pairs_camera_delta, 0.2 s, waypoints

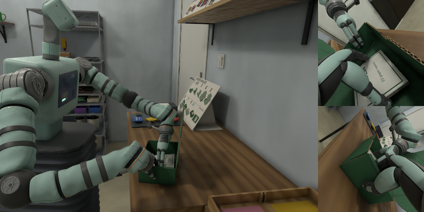R -16 243 768, 32 84 45, 11 -50 86, 7, tips 12 29 104, 17 49 105, 4 50 105. L 9 231 885, -2 97 24, 10 -24 97, 81, tips 13 15 100, 18 -93 103, 4 -92 105. Camera 1276, 2 -96 -27

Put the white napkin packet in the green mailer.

R: position x=+0 y=+0 z=+0 grip=-7 thumb thumb_x=+0 thumb_y=+3 thumb_z=-1 index index_x=+0 index_y=-1 index_z=+0 middle middle_x=+0 middle_y=-1 middle_z=+0 | L: position x=-1 y=+3 z=+1 rotation rx=+0.1 ry=+0.1 rz=-0.1 thumb thumb_x=-1 thumb_y=-5 thumb_z=+1 index index_x=-1 index_y=+8 index_z=+4 middle middle_x=+0 middle_y=+7 middle_z=+1
